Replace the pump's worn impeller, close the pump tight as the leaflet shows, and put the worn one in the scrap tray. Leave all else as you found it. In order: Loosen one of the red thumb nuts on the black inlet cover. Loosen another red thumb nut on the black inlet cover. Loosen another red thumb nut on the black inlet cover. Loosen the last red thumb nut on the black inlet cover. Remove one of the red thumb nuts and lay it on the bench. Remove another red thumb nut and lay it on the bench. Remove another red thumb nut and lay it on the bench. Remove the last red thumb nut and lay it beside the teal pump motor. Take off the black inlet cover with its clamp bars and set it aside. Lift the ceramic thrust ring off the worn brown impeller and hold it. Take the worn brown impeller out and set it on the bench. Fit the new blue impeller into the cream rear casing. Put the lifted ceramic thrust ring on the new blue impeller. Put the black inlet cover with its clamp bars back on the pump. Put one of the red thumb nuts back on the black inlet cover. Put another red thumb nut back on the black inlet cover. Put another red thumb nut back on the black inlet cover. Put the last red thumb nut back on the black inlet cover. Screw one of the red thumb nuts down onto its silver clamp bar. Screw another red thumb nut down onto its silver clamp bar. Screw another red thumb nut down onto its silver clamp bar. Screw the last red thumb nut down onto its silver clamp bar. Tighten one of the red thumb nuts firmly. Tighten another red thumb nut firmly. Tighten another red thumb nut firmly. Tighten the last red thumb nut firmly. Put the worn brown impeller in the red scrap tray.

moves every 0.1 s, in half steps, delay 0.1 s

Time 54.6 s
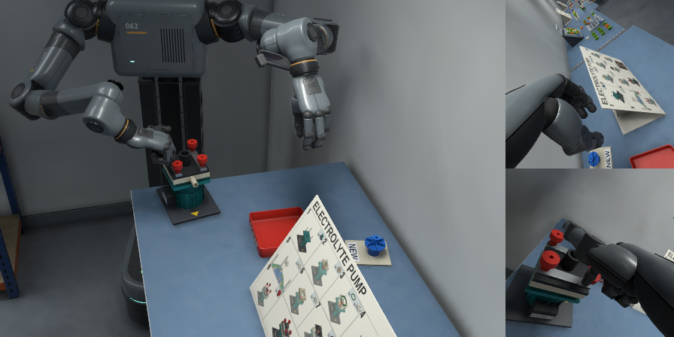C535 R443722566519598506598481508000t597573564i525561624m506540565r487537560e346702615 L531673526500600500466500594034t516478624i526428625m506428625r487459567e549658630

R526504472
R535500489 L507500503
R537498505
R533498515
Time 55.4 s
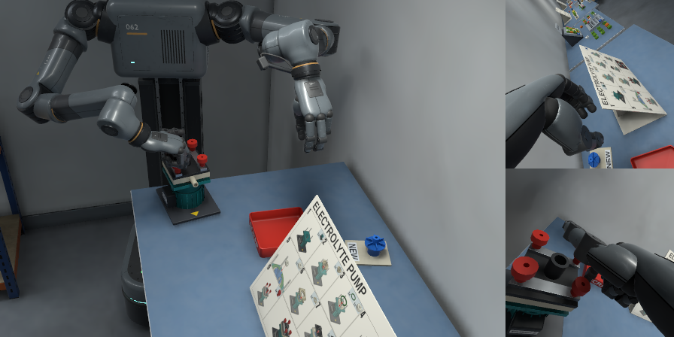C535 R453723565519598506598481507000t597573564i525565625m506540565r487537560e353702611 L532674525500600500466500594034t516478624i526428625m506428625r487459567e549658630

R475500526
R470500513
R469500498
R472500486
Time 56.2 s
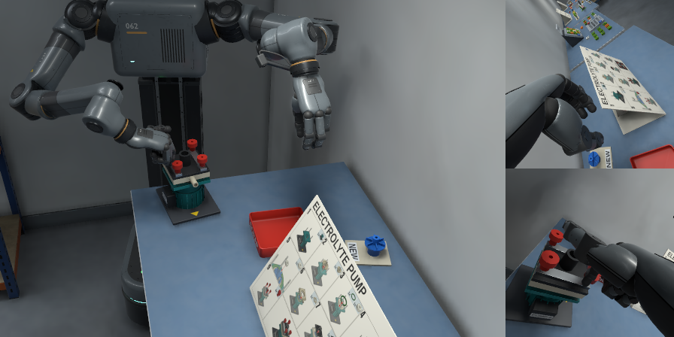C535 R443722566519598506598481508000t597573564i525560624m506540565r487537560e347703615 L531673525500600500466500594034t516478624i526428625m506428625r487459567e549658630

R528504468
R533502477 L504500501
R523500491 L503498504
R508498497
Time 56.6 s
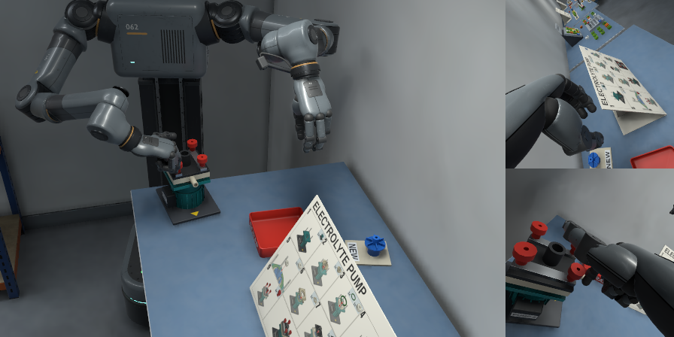C535 R449723559518598507598481508000t597573564i525563624m506540565r487537560e352701611 L531674525500600500466500594034t516478624i526428625m506428625r487459567e549658629

hold
L496500499
R500500502
R512500512
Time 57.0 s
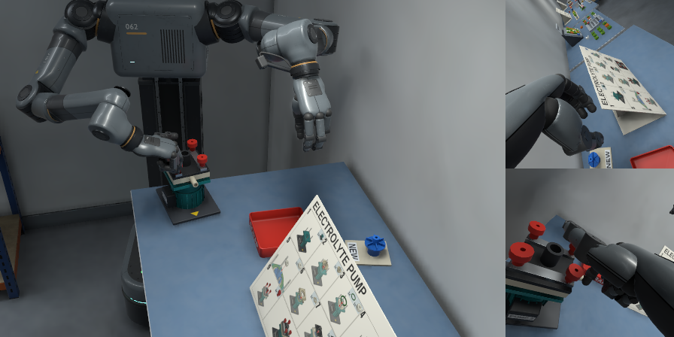C535 R449723559519598506598481507000t597573564i525563624m506540565r487537560e353701610 L531674525500600500466500594034t516478624i526428625m506428625r487459567e549658630

R522500523
R519500530
R511500533
R499502536
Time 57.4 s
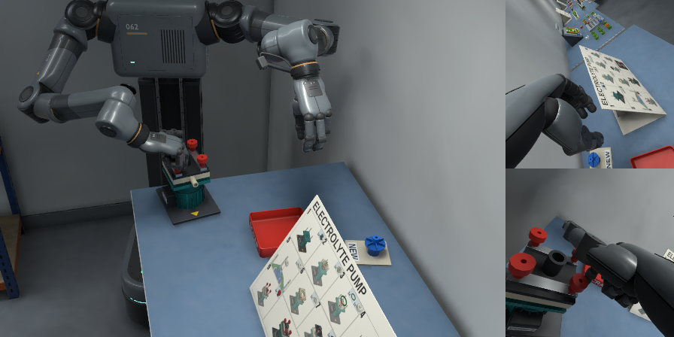C535 R453723565519598506598481507000t597573564i525565625m506540565r487537560e353702611 L531674524500600500466500594034t516478624i526428625m506428625r487459567e549658629

R487500534
R475500524
R470498513
R467500499
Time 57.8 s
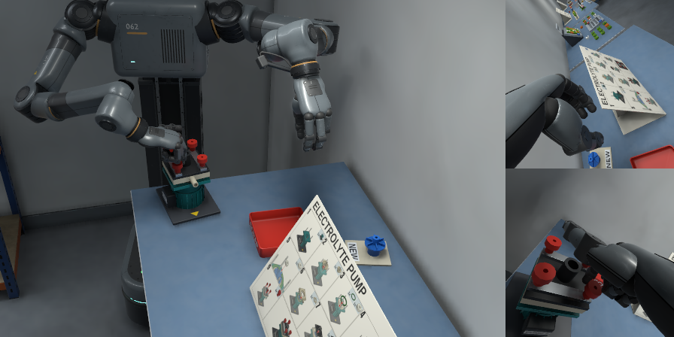C535 R450723570519598506598481507000t597573564i525566625m506540565r487537560e350704614 L531673525500600500466500594034t516478624i526428625m506428625r487459567e549658629

R472500486
R478500475
R487500466
R498500456
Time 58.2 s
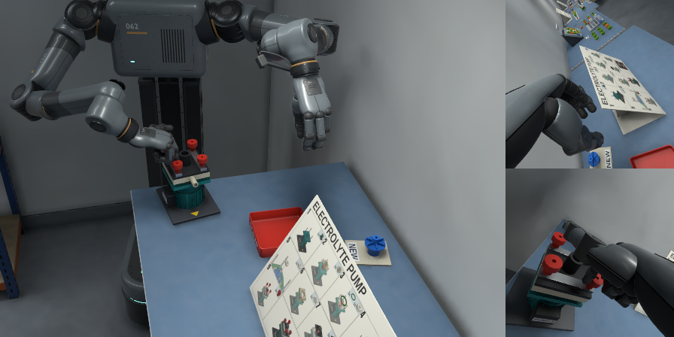C535 R444722568519598507598481508000t597573564i525563624m506540565r487537560e346703615 L531673526500600500466500594034t516478624i526428625m506428625r487459567e549658629

R512504460
R528504472 L506504497
R536502487
R537500505
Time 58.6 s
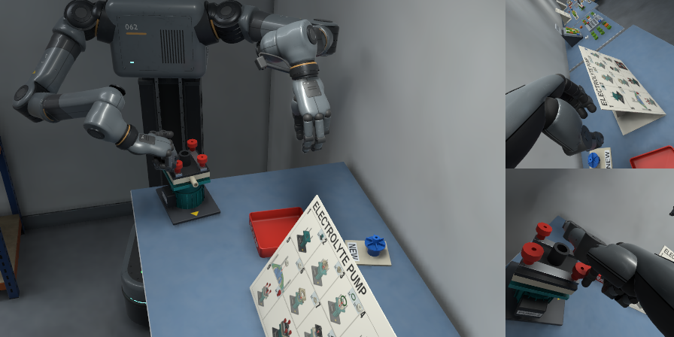C535 R447723561519598507598481507000t597573564i525559624m506540565r487537560e350701612 L531674524500600500466500594034t516478624i526428625m506428625r487459567e549658629

R533500517
R522500525
R511500535
R500500538 L498498502
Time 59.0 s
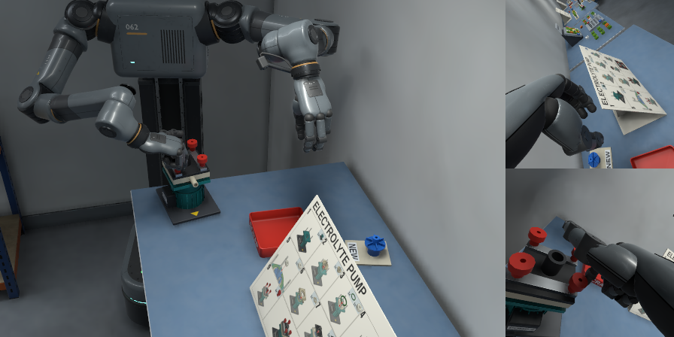C535 R453723563519598506598481507000t597573564i525564625m506540565r487537560e354702611 L532674524500600500466500594034t516478624i526428625m506428625r487459567e549658630

R487498534
R475498524
R470500513
R469502498
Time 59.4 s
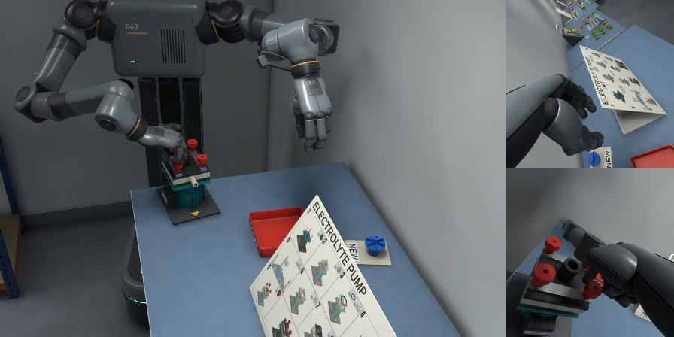C535 R450722570519598506598481507000t597573564i525566625m506540565r487537560e350704614 L531673525500600500466500594034t516478624i526428625m506428625r487459567e549658630

R472500486
R478500475
R487500466
R500500458
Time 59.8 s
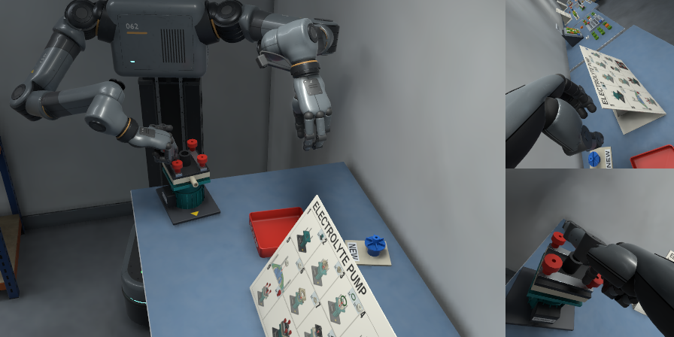C535 R444722568519598506598481508000t597573564i525562624m506540565r487537560e346703615 L531673526500600500466500594034t516478624i526428625m506428625r487459567e549658630

R515502461
R526502472 L503504495
R536502487 L504500501
R537500505
